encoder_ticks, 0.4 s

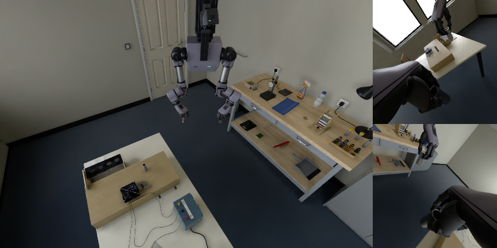R joints 3 -7 127 24 -106 -45, 409 -160 1183, 0 0 -100, 57 82 0, 20, tips 15 30 124, 22 65 125, 5 65 125, -12 43 55, -28 40 50. L joints 3 -7 127 24 -106 -44, 409 160 1182, 0 0 -100, -57 82 0, 20, tips 15 -29 124, 22 -64 125, 5 -64 125, -12 -43 56, -28 -40 50. Torso joints 747. Base. Camera 1506 -96 2192, -71 -3 -71, -3 100 -1
2085,1966,3491,2318,838,1541,20,15,30,124,22,65,125,5,65,125,-12,43,55,-28,40,50,2084,1965,3490,2317,837,1542,20,15,-29,124,22,-64,125,5,-64,125,-12,-43,56,-28,-40,50,747,0,0,2048

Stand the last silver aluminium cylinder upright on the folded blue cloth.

2085,1969,3491,2322,839,1543,5,17,48,118,21,56,123,5,57,121,-12,43,55,-27,39,51,2086,1962,3488,2314,836,1541,5,18,-50,117,21,-54,122,5,-53,121,-12,-43,56,-28,-40,50,747,-45,38,2076
